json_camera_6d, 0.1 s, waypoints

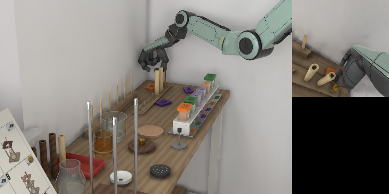R 28 -102 1994, -4 93 37, -89 -20 42, 6, tips 23 38 129, 24 74 131, 8 52 89, -14 48 80. Base. Camera 681, 1 -94 -35
{"arm": {"position": [0.028, -0.102, 1.994], "rotation": [-0.462, 0.307, -0.832, -0.886, -0.204, 0.416], "gripper": 0.006, "thumb": [0.023, 0.038, 0.129], "index": [0.024, 0.074, 0.131], "middle": [0.008, 0.052, 0.089], "ring": [-0.014, 0.048, 0.080]}, "base": [0.000, 0.000, 0.000]}

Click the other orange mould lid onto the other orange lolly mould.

{"arm": {"position": [0.028, -0.096, 1.996], "rotation": [-0.470, 0.306, -0.828, -0.882, -0.208, 0.423], "gripper": 0.006, "thumb": [0.023, 0.038, 0.129], "index": [0.024, 0.074, 0.131], "middle": [0.008, 0.052, 0.088], "ring": [-0.014, 0.048, 0.079]}, "base": [0.000, 0.000, 0.000]}
